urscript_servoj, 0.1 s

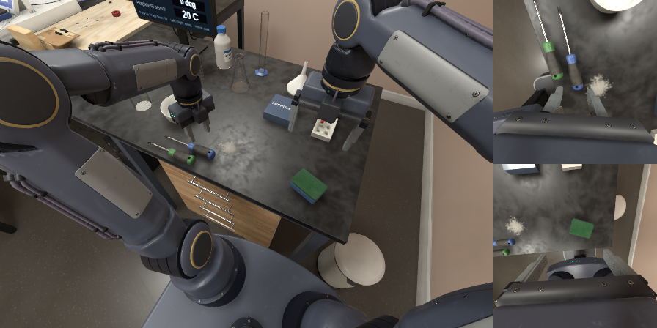R joints -41 27 8 76 -17 93 50, 375 31 253, 0 0 -100, 0 -100 0, 110. L joints 13 1 -1 107 -21 68 64, 354 354 117, 0 0 -100, 95 -32 0, 47. Torso joints 528. Camera 35 33 593, 49 25 -83, 45 -89 0
servoj([-0.7177, 0.4703, 0.1428, 1.3220, -0.2916, 1.6234, 0.8788]) # right
rq_move(0) # right
servoj([0.2293, 0.0244, -0.0217, 1.8744, -0.3685, 1.1812, 1.1218]) # left
rq_move(147) # left
set_torso([0.528])

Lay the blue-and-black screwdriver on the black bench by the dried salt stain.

servoj([0.2416, 0.0709, -0.0419, 1.9137, -0.3772, 1.0910, 1.2980]) # left
